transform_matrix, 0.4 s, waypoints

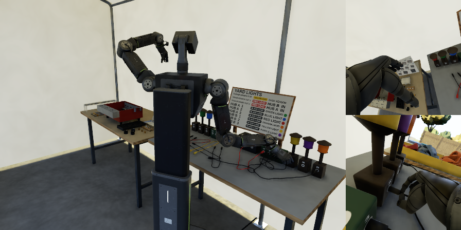R 294 -632 857, 31 -30 -90, -54 -83 10, 0, tips 15 30 91, 17 44 93, 6 38 53, -8 36 47, -18 35 43. L 481 305 1465, 0 0 -100, -100 0 0, 81, tips 13 10 103, 18 -89 104, 3 -90 105, -11 -90 102, -24 -88 86. Base. Camera -1211 -460 1570, 89 36 -28, 38 -93 0
right matrix: 0.783 -0.542 0.306 0.294 -0.460 -0.835 -0.303 -0.632 0.419 0.097 -0.903 0.857; gripper: 0.000; thumb: 0.015 0.030 0.091; index: 0.017 0.044 0.093; middle: 0.006 0.038 0.053; ring: -0.008 0.036 0.047; little: -0.018 0.035 0.043
left matrix: 0.001 -1.000 -0.002 0.481 -1.000 -0.001 0.000 0.305 0.000 0.002 -1.000 1.465; gripper: 0.081; thumb: 0.013 0.010 0.103; index: 0.018 -0.089 0.104; middle: 0.003 -0.090 0.105; ring: -0.011 -0.090 0.102; little: -0.024 -0.088 0.086
base: 0.000 0.000 0.000

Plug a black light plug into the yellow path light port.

right matrix: 0.783 -0.543 0.305 0.292 -0.460 -0.834 -0.303 -0.631 0.419 0.097 -0.903 0.857; thumb: 0.015 0.039 0.087; index: 0.017 0.036 0.087
left matrix: 0.000 -1.000 0.000 0.480 -1.000 0.000 -0.001 0.305 0.001 0.000 -1.000 1.465
